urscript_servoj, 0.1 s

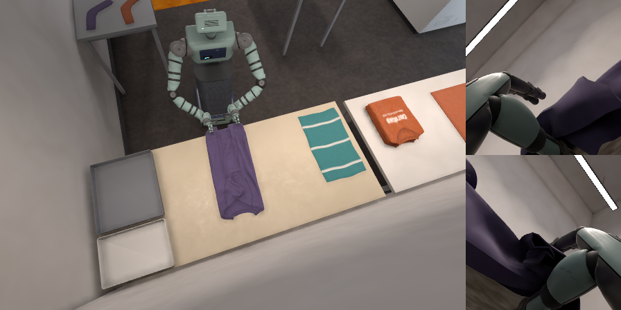R joints 61 32 -76 73 -51 -92 160, 667 -97 -7, 99 9 -9, 9 1 100, 80, tips 13 -8 104, 18 83 106, 3 86 105. L joints 67 33 -86 82 -30 -112 158, 638 90 10, 100 4 -9, -9 0 -100, 75, tips 13 4 105, 17 -83 106, 4 -85 105. Torso joints 136. Base. Camera 1358 -108 1430, -33 8 -94, 18 98 3
servoj([1.0602, 0.5635, -1.3284, 1.2768, -0.8843, -1.6081, 2.7859]) # right
rq_move(3) # right
set_thumb([0.013, -0.008, 0.104]) # right
set_index([0.018, 0.083, 0.106]) # right
set_middle([0.003, 0.086, 0.105]) # right
servoj([1.1614, 0.5777, -1.5009, 1.4347, -0.5244, -1.9504, 2.7519]) # left
rq_move(19) # left
set_thumb([0.013, 0.004, 0.105]) # left
set_index([0.017, -0.083, 0.106]) # left
set_middle([0.004, -0.085, 0.105]) # left
set_torso([0.136])
set_base([0.000, 0.000, 0.0000])

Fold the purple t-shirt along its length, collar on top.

servoj([1.0482, 0.5825, -1.3243, 1.3252, -0.8828, -1.6169, 2.7639]) # right
rq_move(30) # right
set_thumb([0.013, 0.001, 0.106]) # right
set_middle([0.003, 0.085, 0.105]) # right
servoj([1.1539, 0.5802, -1.4988, 1.4483, -0.5279, -1.9581, 2.7464]) # left
rq_move(36) # left
set_thumb([0.013, 0.002, 0.105]) # left
set_index([0.017, -0.082, 0.105]) # left
set_middle([0.004, -0.080, 0.105]) # left
